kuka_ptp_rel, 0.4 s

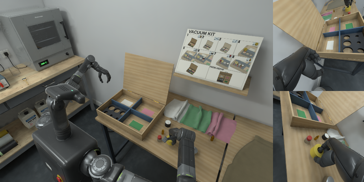R joints 99 83 -89 104 107 -58 -28, 471 -369 70, 0 0 -100, 71 71 0, 2, tips 16 35 125, 16 59 126, 6 44 64, -10 41 57, -22 41 52. L joints 103 34 -56 24 95 -99 -57, 636 365 177, -15 -9 -98, -57 82 1, 31, tips 15 -23 124, 21 -70 125, 4 -70 125, -12 -70 121, -27 -72 109. Torso joints 185. Base. Camera -85 -551 903, 63 49 -60, 58 -81 -6

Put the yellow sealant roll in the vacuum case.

R: PTP_REL {A1 7.92, A2 -3.03, A3 -1.78, A4 2.33, A5 -1.06, A6 -3.80, A7 7.74}
R: GRIP(0.0)
R: SET_thumb({thumb_x -1.3, thumb_y 6.9, thumb_z -3.3})
R: SET_index({index_x 1.4, index_y -7.7, index_z -4.2})
R: SET_middle({middle_x 0.0, middle_y 1.0, middle_z -0.3})
R: SET_ring({ring_x -0.6, ring_y 1.5, ring_z -1.6})
L: PTP_REL {A1 -0.03, A2 -0.10, A3 -0.02, A4 -0.22, A5 -0.02, A6 0.04, A7 -0.14}
L: GRIP(31.6)
